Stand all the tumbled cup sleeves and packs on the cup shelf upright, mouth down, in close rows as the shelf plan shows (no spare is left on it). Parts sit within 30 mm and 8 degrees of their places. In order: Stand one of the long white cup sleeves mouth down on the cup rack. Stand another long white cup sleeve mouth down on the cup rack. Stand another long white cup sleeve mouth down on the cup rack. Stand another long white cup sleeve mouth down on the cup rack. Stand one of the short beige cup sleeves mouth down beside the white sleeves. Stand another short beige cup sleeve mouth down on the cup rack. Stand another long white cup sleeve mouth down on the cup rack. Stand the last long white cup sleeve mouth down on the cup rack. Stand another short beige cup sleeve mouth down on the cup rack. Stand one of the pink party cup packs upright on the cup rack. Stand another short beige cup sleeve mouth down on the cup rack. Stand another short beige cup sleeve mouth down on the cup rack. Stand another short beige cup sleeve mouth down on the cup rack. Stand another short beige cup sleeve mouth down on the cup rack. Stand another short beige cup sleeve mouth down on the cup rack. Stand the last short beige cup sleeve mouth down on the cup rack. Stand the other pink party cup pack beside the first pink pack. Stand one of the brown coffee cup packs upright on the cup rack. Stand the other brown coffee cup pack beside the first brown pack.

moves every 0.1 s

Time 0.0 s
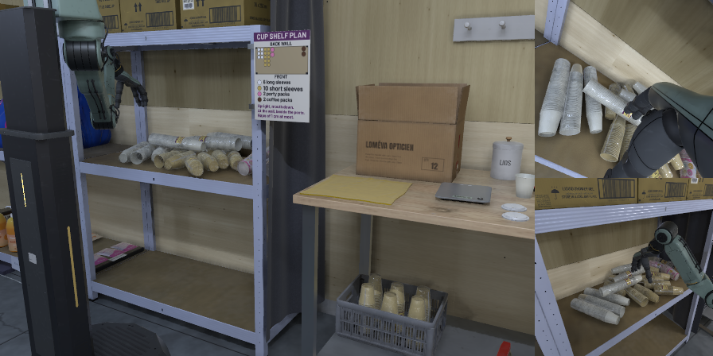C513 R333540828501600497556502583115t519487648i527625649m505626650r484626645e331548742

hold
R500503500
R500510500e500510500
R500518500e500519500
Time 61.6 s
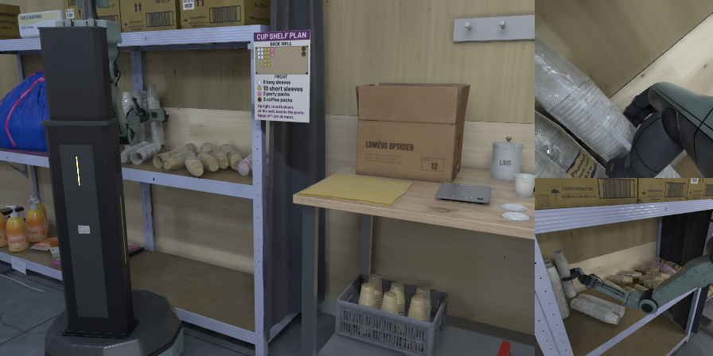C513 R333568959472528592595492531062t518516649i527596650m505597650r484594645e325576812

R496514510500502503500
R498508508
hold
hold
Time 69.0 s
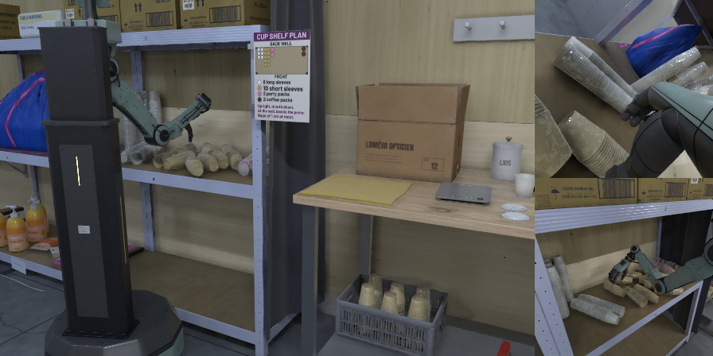C513 R381590885496595532406485531080t515507649i527606650m505607650r484604645e371576800

R499506502t505496500i500503500m500503500r500506500
R497516504499501500500
R496525505
R495529506
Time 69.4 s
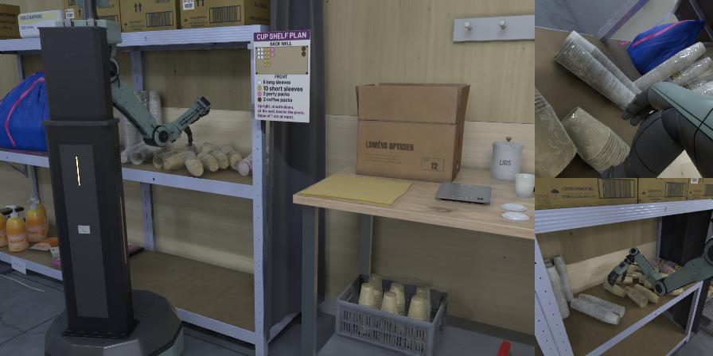C513 R380597886496595531406485532086t519504649i527609650m505609650r484609645e370577799

R496528506
R497524505500501499500
R497520503
R497516502
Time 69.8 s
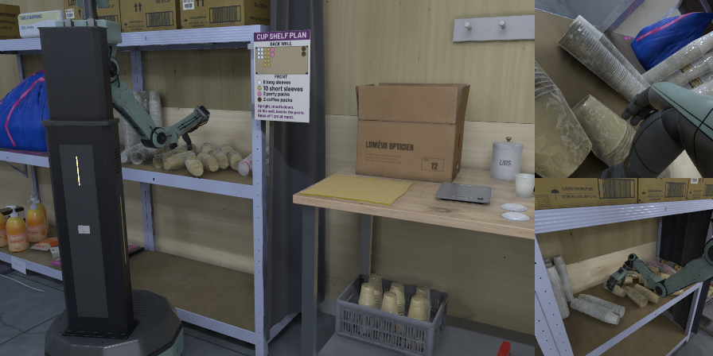C513 R379608889496595530407486533087t519503649i527609650m505609650r484609645e368579798

R498510501
R500504500
R500501500
hold
hold
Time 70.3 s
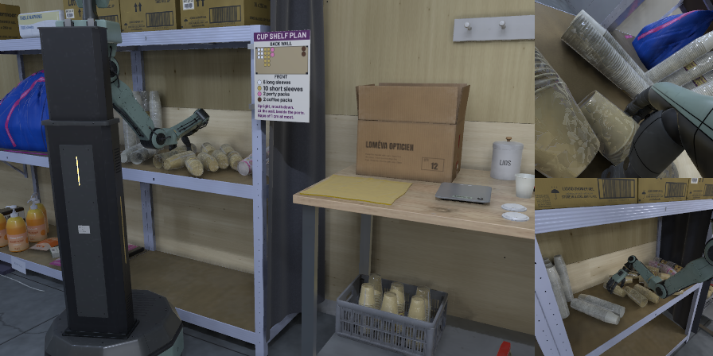C513 R378611889497595531407486533087t519503649i527609650m505609650r484609645e367579798

Rt500505500i500499499m500497500r500496500
Rt500506500i500497499m500495500r500495500
Rt500506500i500497500r500495500
Rt500505500i500494500m500495500r500495500
Rt500505500i500494500m500495500r500495500
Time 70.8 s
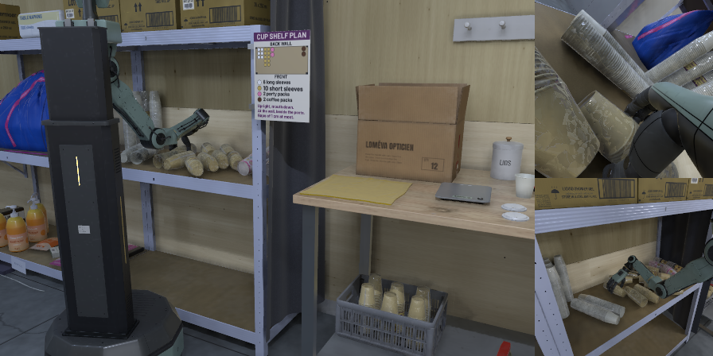C513 R378611889497595531407486533076t520509649i527605650m505604650r484604645e367579798

Rm500495500r500495500
Rt500504500i500495500m500495500r500495500
Rt500504500i500494500m500495500r500495500
Rt500499500m501500500r500495500
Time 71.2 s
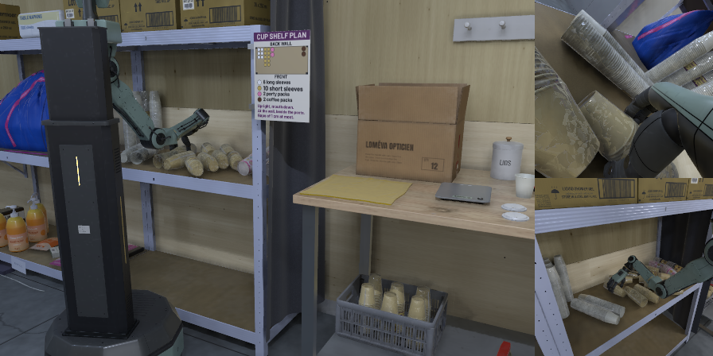C513 R378611889497595531407486533067t520513649i527598650m505599650r484598645e367579798

Rt500501500i500499500m500499500r499500500
Rt500517499i500493500m500496499r500499500
Rt502533495i500485498m500491498r500497500
Rt503543491i500478497m500488498r501494500
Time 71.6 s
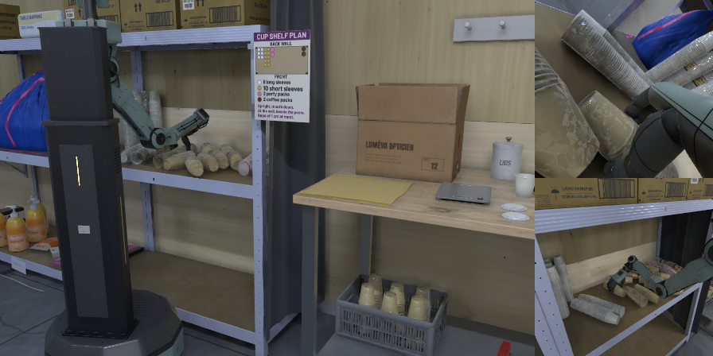C513 R378611889497595531407486533064t520515649i527597650m505599650r484598645e367579798

R500494499
R501483498t502541490i500475496m500485497r500494499
R500473501500503501500r500494499
R496467506499508503500
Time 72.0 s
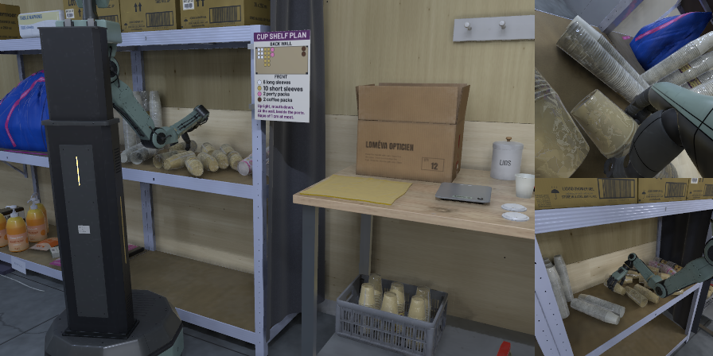C513 R378604889497595531407486535062t521516649i527597650m505597650r484596645e368578798

R492469510498514505500t501541490m501486497r501494499
R489477515498519506500
R489484516498519507500
R492489514499517506500
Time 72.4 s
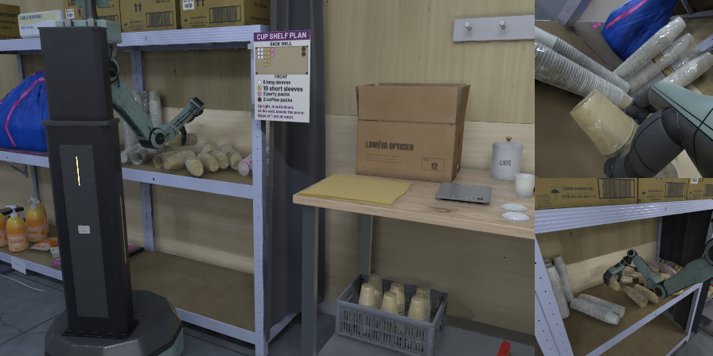C513 R374593895496596528421480558062t521516649i527596650m505597650r484596645e365579799

R495493509500512505500
R497497503501505502500
hold
hold
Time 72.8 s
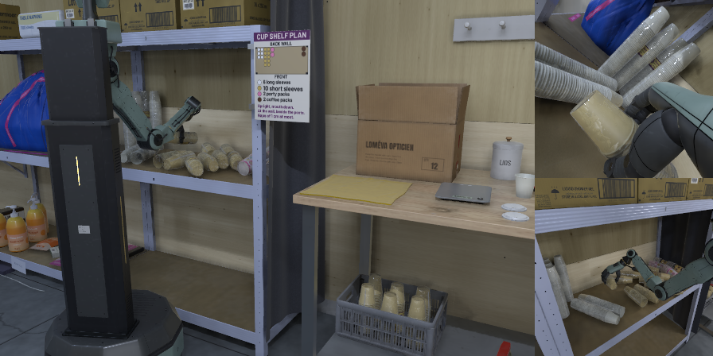C513 R372591898495596529429477566062t521516649i527596650m505597650r484596645e363580798

R500500500
R500499502500501501500t500541489
R495495511500506503500
R490490520501512505500
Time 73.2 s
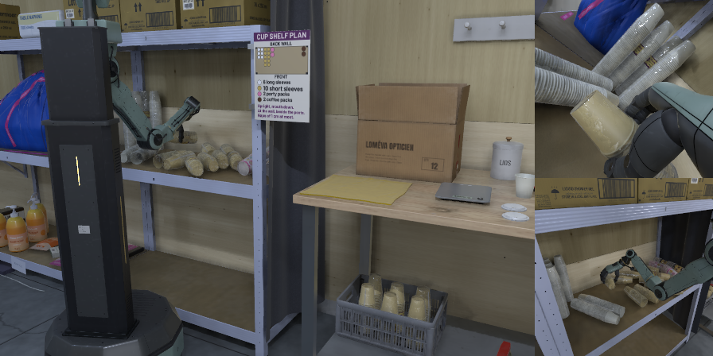C513 R371590901494595529434474570062t521516649i528596650m505597650r484596645e363580799

R489488523501517508500
R489489522501521511500
R490491522502523512500
R490492521503524513500
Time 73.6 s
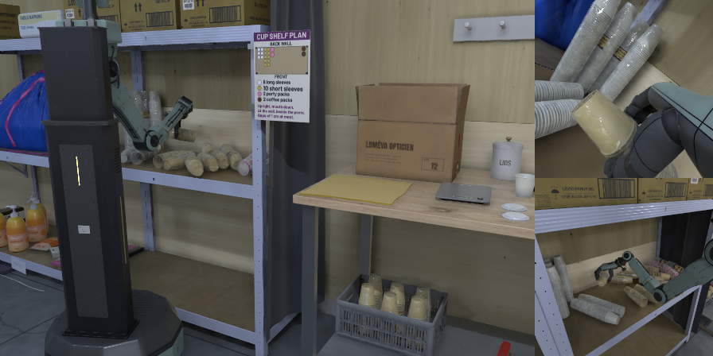C513 R366585912488594533465465587062t521516649i528596650m505597650r484596645e358582799

R491492520503525514500
R491493518504524514500
R492493518505523514500
R493495518505523515500
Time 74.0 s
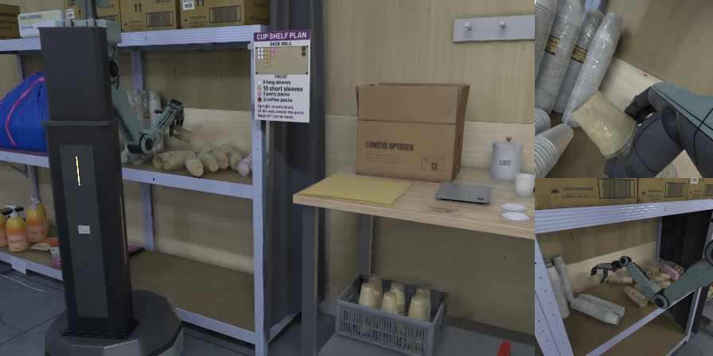C513 R363582922481588543506457590062t521516649i528596650m505597650r484596645e352585796

R493495519506523516500
R492495518507522516500
R492496517507520515500t499541490
R492497516507519515500
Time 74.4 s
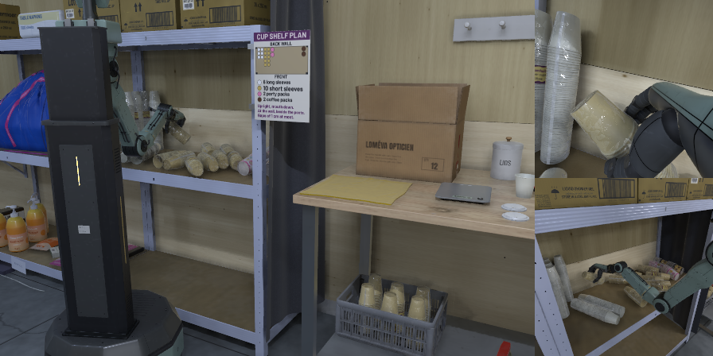C513 R361579931476578558545456578062t520516649i528596650m505597650r484596645e345587795

R493498515508517515500
R493498515508516514500
R493499515508515514500
R492500515509514515500
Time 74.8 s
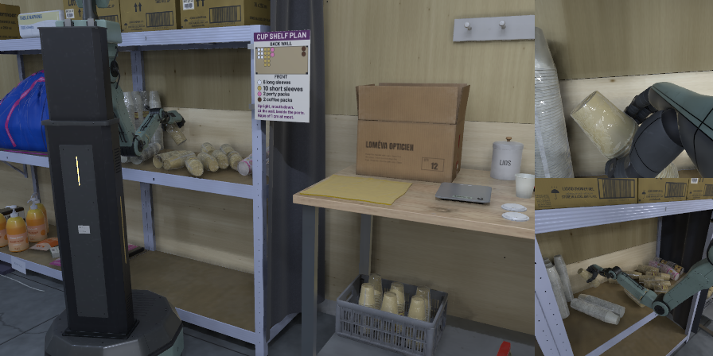C513 R358578938475565572571462559062t519516649i528596650m505597650r484597645e340588796

R492502514509512515500
R493502513509511514500
R493503513509510514500
R492505514509509514500
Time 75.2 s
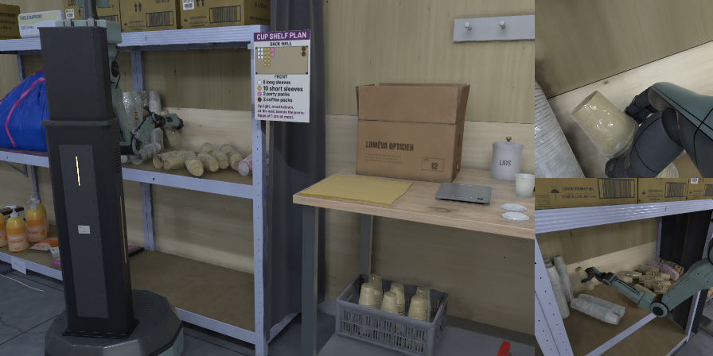C513 R356579944474548584587473542062t519516649i528596650m505597650r484597645e336587798

R491506514508508515500
R491508513508507515500
R491509513507506514500
R491509512506504512500
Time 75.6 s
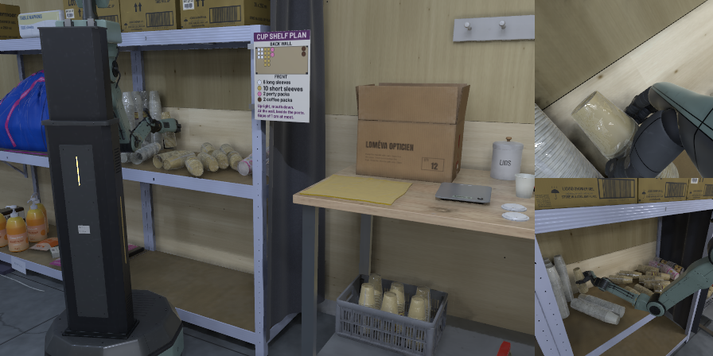C513 R352582950474532591594489531062t519516649i528596650m505597650r484597645e333584802

R492509511504502509500t502541490
R494509511502501506500
R496507509
R498504504
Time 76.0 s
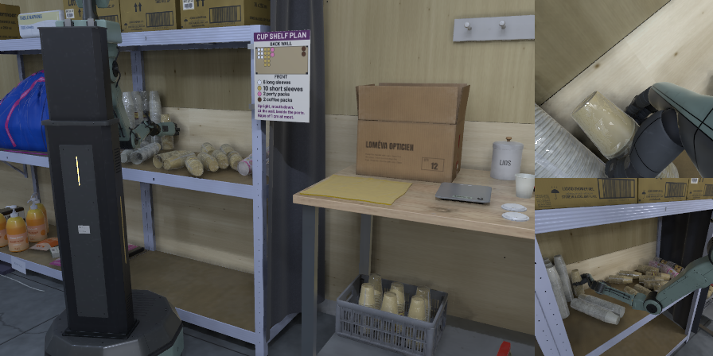C513 R350586954473528592595495529062t519516649i528596650m505597650r484597645e332581806

hold
R500500499
hold
R500501500
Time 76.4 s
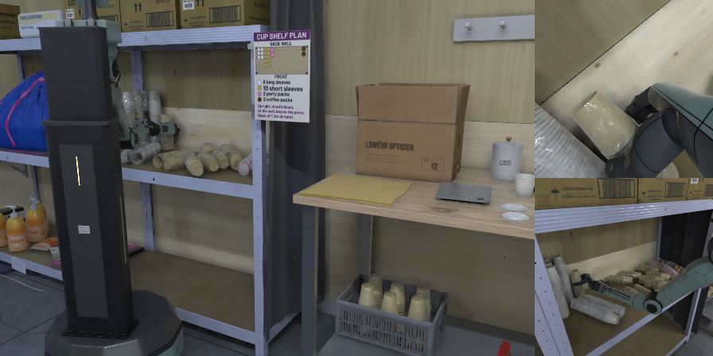C513 R350586954473528592595495529062t519516649i528596650m505597650r484597645e332581806

R499502502500500501500
R499503504
R499503504
R498504503499500501500
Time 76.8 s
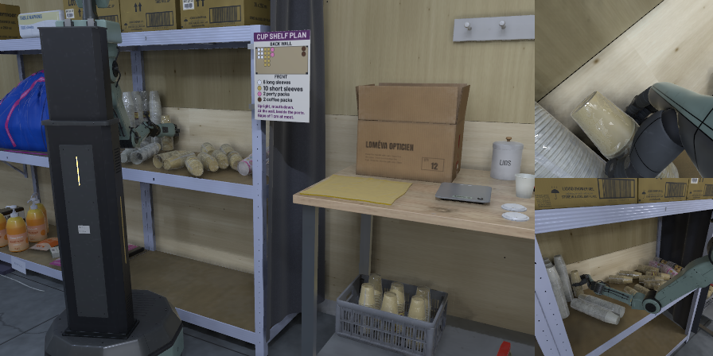C513 R349588955473528592595496529062t519516649i528596650m505597650r484597645e332580808

R498503502t503541490i499476496
R500503501
R501504500
R500503500
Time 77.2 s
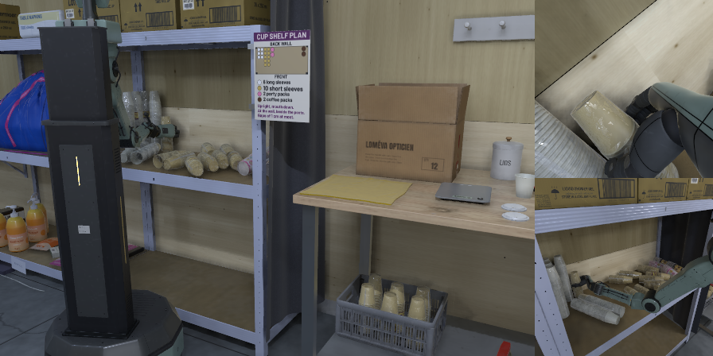C513 R349589956473528592595496530062t520516649i527596650m505597650r484596645e332579808

R500504500
R500505500
R500500500
hold
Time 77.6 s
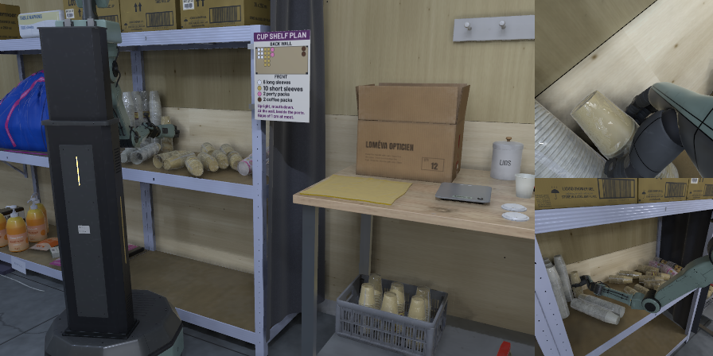C513 R349589956473528592595496529062t520516649i527596650m505597650r484596645e332579809

hold
hold
R500500500
hold
Rt494492499i500510500m500512500r500512500
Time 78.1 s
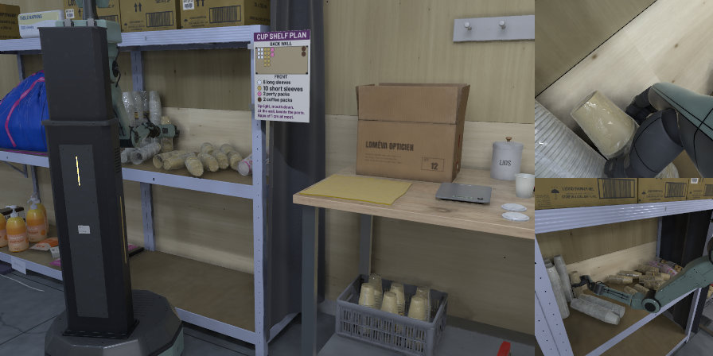C513 R349589956473528592595496530062t520516649i527596650m505597650r484596645e332579809

Rt493482499i500516499m500514500r501516500
Ri500517499m500515500r501517500
Rt496484499r500507499
Rt499498499i500505500m500499500r499497500
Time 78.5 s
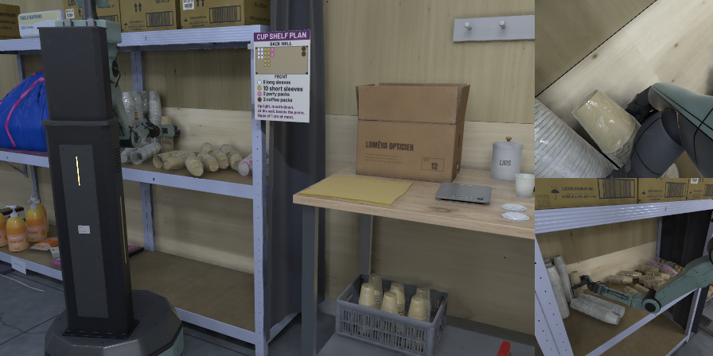C513 R348590956473528592595496530093t513498648i527607650m505613650r485613645e332579808

Rt500503500i500501500m500495500r499493500
Ri500498501m500494500
Rt500503500i500495501r500496500
Rt500502500i500493501
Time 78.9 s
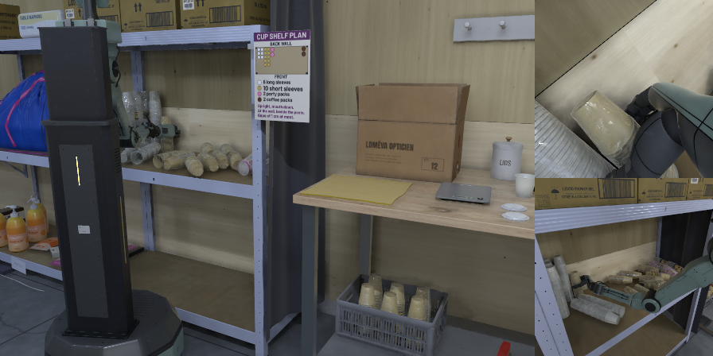C513 R349590956473528592596496529084t513502648i527604651m505607650r484606645e332579808

Ri500494500r500499500
Rt500501500i500500499
Rt500502500i500504499
Ri500505499
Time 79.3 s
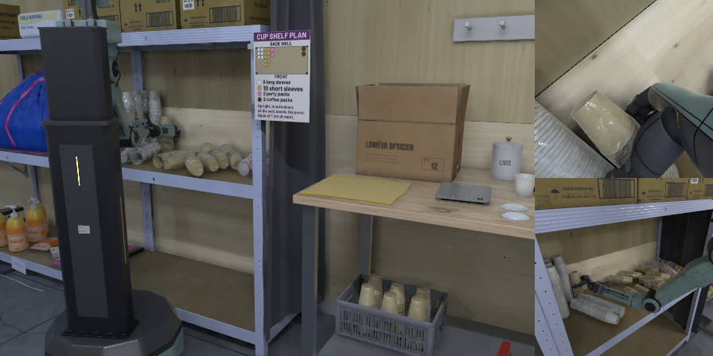C513 R349590956473528592596497529082t513504648i527603650m505607650r484605645e332579809

R501500496t500502500i500503500
R503499487
R506497476t500502501
R510495466
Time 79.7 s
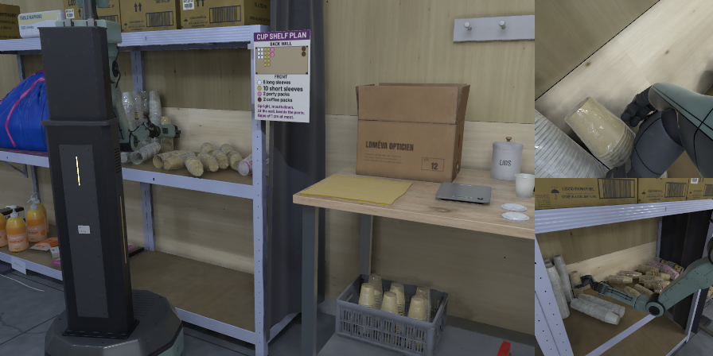C513 R351589948473528592596497529081t513506648i527605650m505607650r484605645e332584803

R516494460499501499500
R528494457495504498500
R539494456491506496500
R545493459488505495500
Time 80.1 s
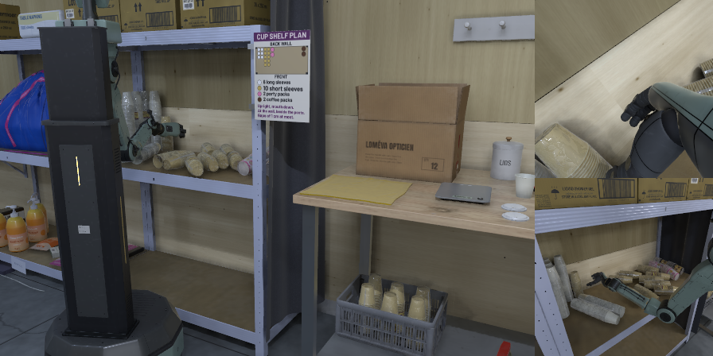C513 R365586929480539590597495524080t513507649i527605650m505607650r484605645e335592788

R548493462486505496500
R549493464485505496500
R549493465485504495500
R550493465484503496500
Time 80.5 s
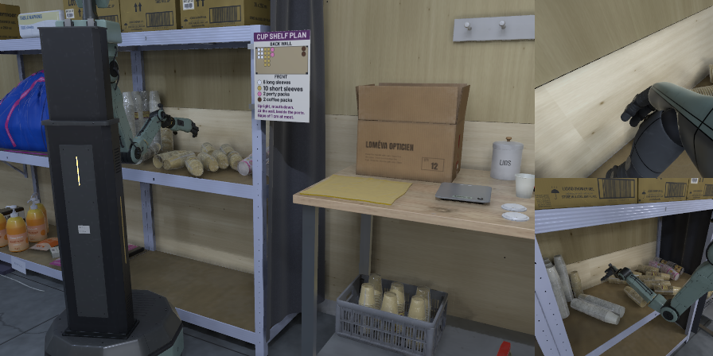C513 R386584913488559580598493519080t513507649i527605650m505607650r484605645e340594783

R552493466483502496500
R552493466483501496500
R552493466483501497500
R552494466484500497500
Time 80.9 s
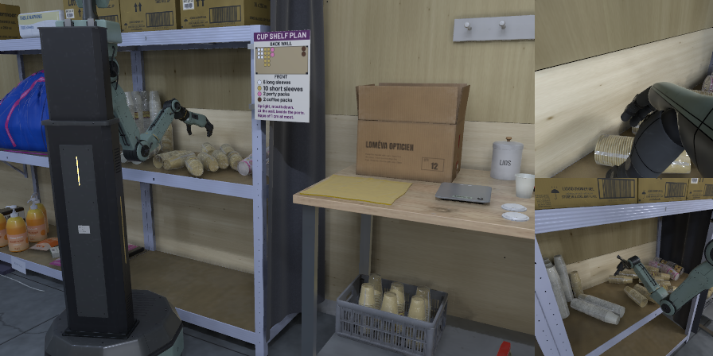C513 R409581898493577563598493520080t513507649i527605650m505607650r484605645e349591786

R551494465484499498500
R551495465483499498500
R550496466483498498500
R548499467484498499500
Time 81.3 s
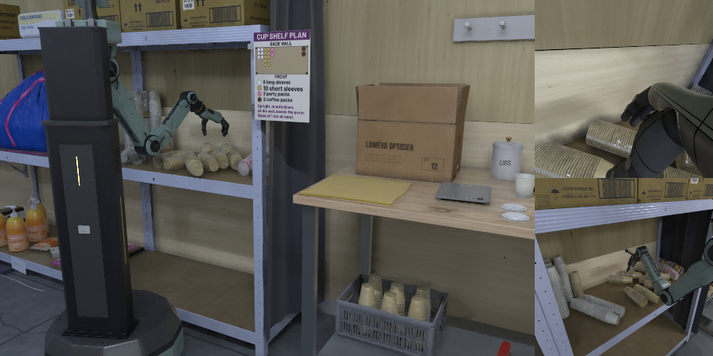C513 R432580883493590542597496524080t513507649i527605650m505607650r484605645e362586789

R545502470485498499500
R539506475487497499500
R531511481489498499500
R520517489493499499500
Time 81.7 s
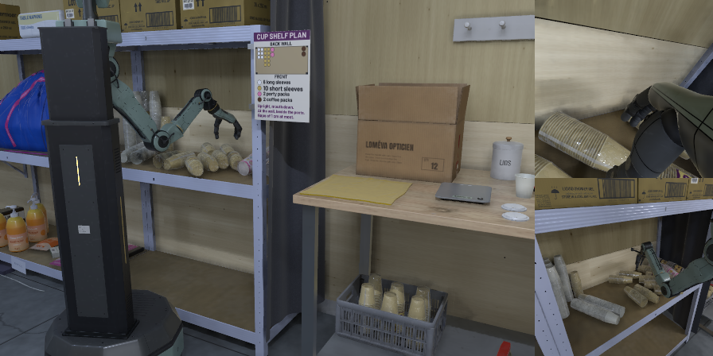C513 R448585872493597525596500528080t513507649i527605650m505607650r484605645e373581790

R510516496497500499500
R503510499499500500500
hold
hold
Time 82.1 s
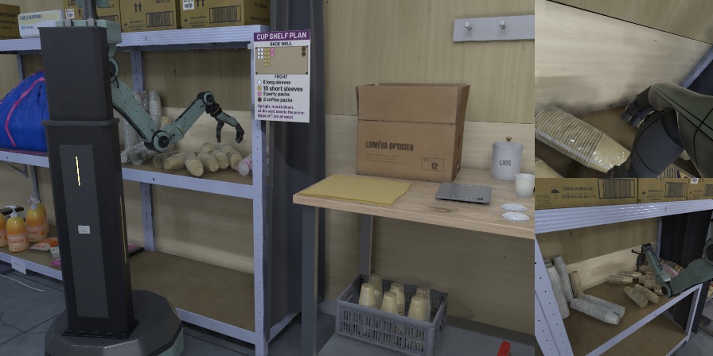C513 R449589872492597523596501528080t513507649i527605650m505607650r484605645e373581790

R500510502500501499500t506498500i500502500m500501500r500503500
R501522504500502499500
R500529506500503500500i500502500
R500529506500503500500
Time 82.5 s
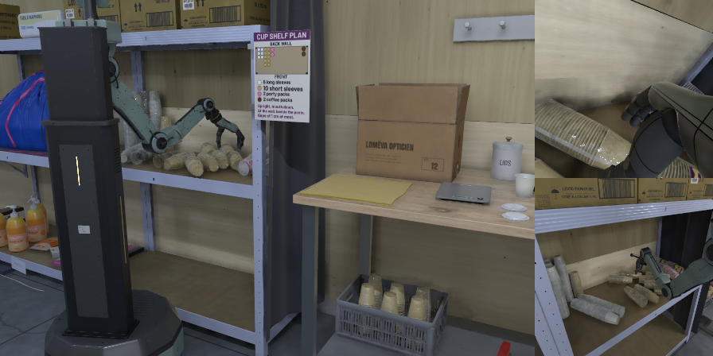C513 R450599874493597523597501525083t519505649i527607650m505607650r484608645e371583789

R500527504
R500523503
R499518502
R499513502
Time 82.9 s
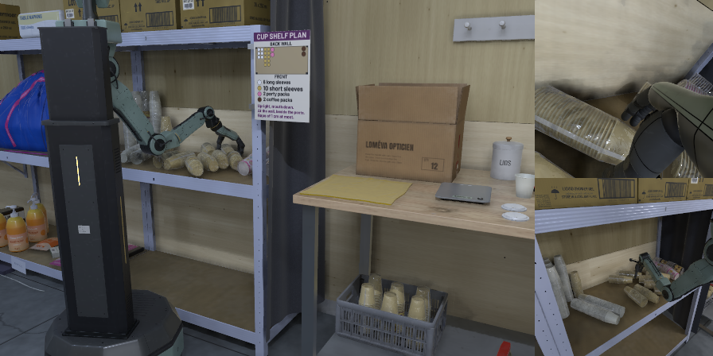C513 R450608875494597523597501525083t519505649i527607650m505607650r484608645e369584787

R500507501
R500502500
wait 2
Rt500502500i500499500m500498500r500498500
Rt500505500i500495500m500495500r500494500
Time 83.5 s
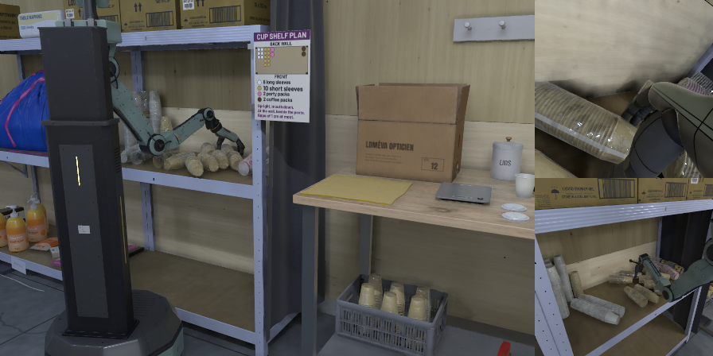C513 R450609875494597523597500525083t519505649i527607650m505607650r484608645e369585787

Rt500505500
Rt500505500i500495500m500495500r500495500
Rt500505500i500495500m500495500r500495500
Ri500495500m500495500r500495500
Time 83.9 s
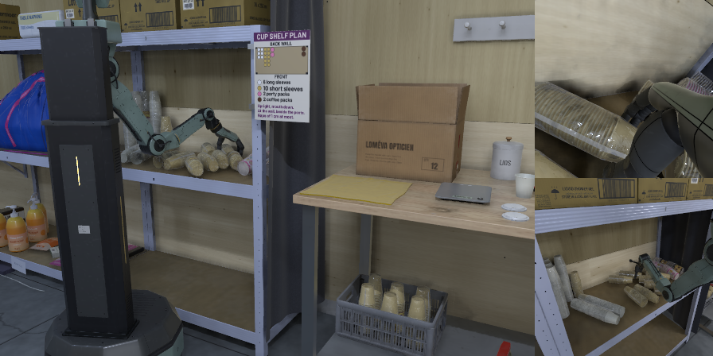C513 R450609875494597523597500525071t519511649i527601650m505601650r484601645e369585787

Rt500504500i500495500m500495500r500495500
Rt500504500i500495500m500495500r500495500
Rt500504500i500495500m500495500r500495500
Rt500499500i500500499m500495500r500495500
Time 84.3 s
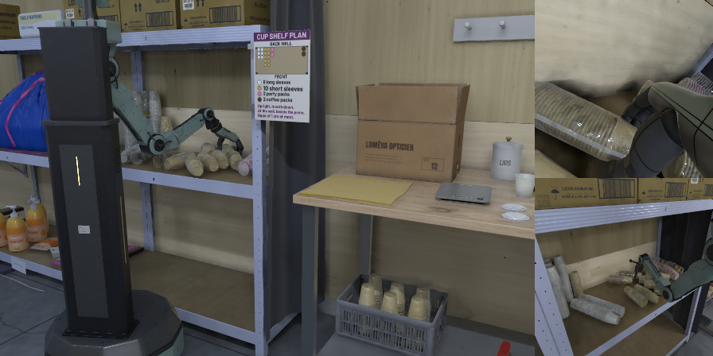C513 R450609875494597523597500525062t519514649i527596650m505595650r484595645e369585787

Rt500499500i500501500m500495500r500495500
Rm500499500r500495500
Rt501516499i500491500m500497499r500497500
Rt502532495i500482498m500493498
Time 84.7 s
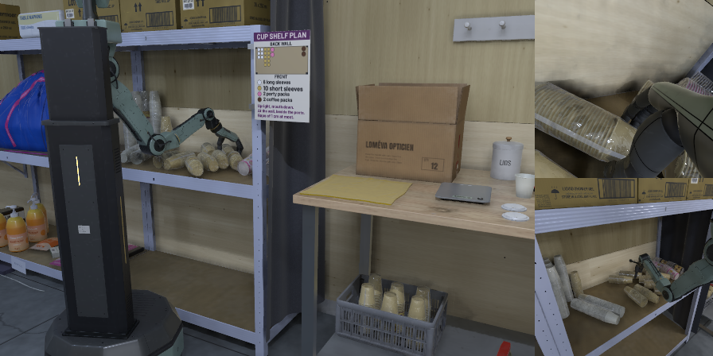C513 R450609875494597523597500525061t520514649i527596650m505592650r484589645e369585787

Rt503543490i500476496m500489497
R500498500m500488497r500494499
R500491500t503541490i499474495m500485497
R500483500
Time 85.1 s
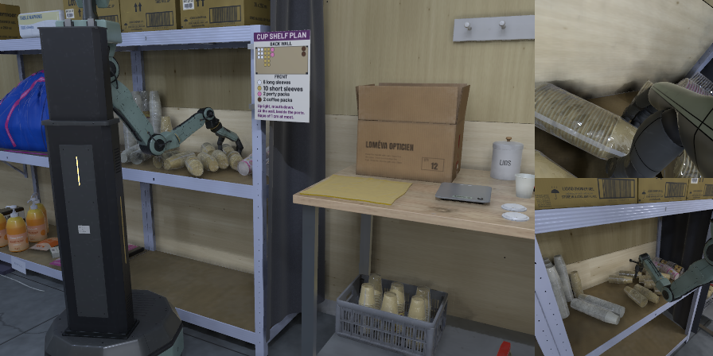C513 R450608875494597523597500525056t519518649i527594650m505592650r484589645e369584787

R500475500500498499500t504541489r500494499
R499470500501496499500i500476495
R496469501503491499500
R493471502504487498500
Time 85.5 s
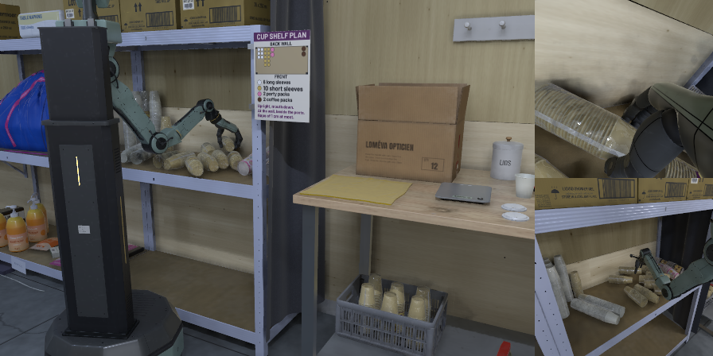C513 R449596876494597524595498532056t521517649i527594650m505591650r484587645e371583788

R492477504504487497500
R492485505503489497500
R495493503502493499500t501542489
hold
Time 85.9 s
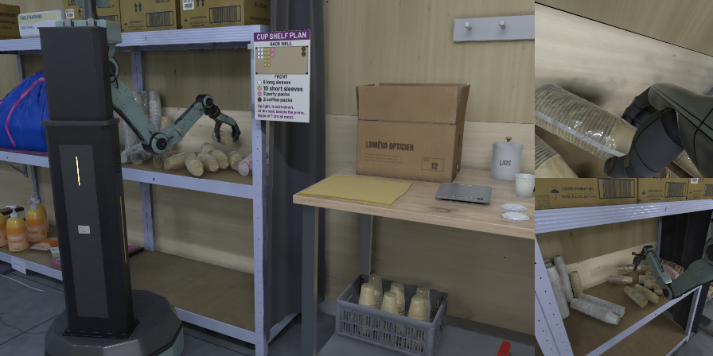C513 R445588877493596527588493547056t521517649i527594650m505591650r484587645e372583787

R501499500
hold
R498498501501499500500
R489491507501494497500
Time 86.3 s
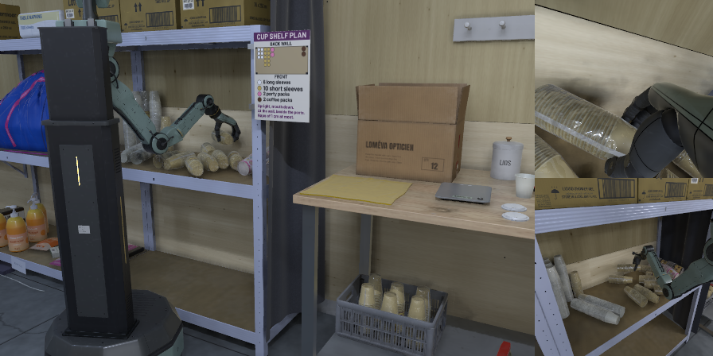C513 R445588877493596528588493547056t520517649i527594650m505591650r484587645e372583787

R481483513501488494500
R476481518502483492500
R475484520502479490500
R475487520503477488500
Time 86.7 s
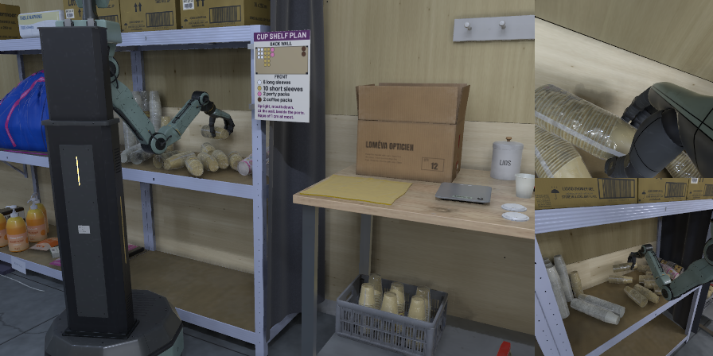C513 R435581885498596528572482567056t520517649i527594650m505591650r484587645e370583789

R475488520503476487500t500542489
R475490520504476487500
R475491520504476486500
R476493518504477486500
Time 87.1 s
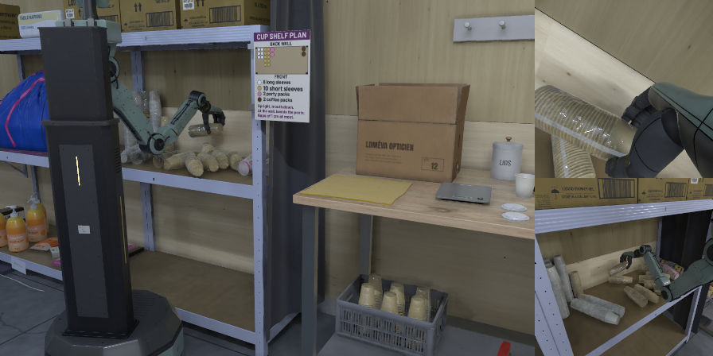C513 R423576894507594534537466586056t519517649i527594650m505591650r484587645e368584789

R476493518505477486500
R476494518505477486500
R475494519505477485500
R475496519506477485500
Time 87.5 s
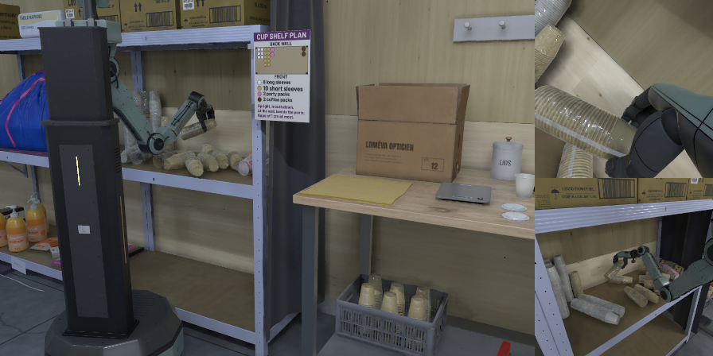C513 R411573901515589544496456590056t519517649i527594650m505591650r484587645e367584790

R475497519507478485500
R476496518507478485500
R476496518507478485500
R476497518507478485500
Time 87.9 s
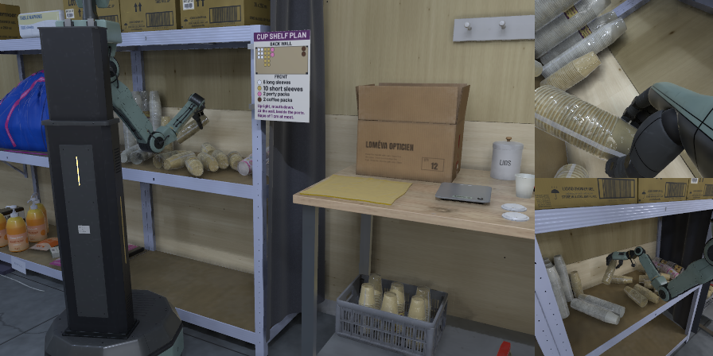C513 R400572909518579558456454577056t519517649i527594650m505591650r484587645e366582793

R476498519508478485500
R476498519509479485500
R476499518509479485500
R476500518510479484500
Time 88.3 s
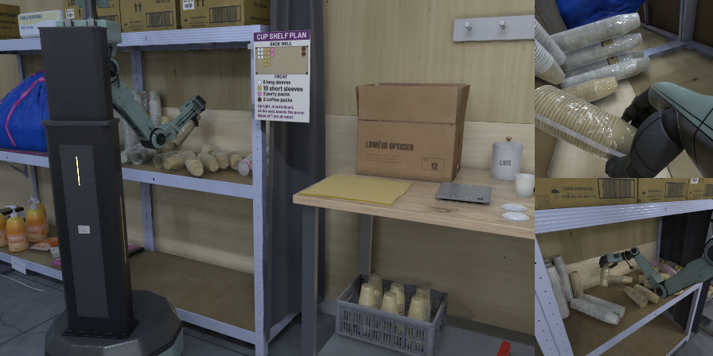C513 R389572917514566574424460551056t519517649i527594650m505591650r484587645e367579798

R477500519510480484500
R477502519510480485500
R478502519511480485500
R477503519513481484500
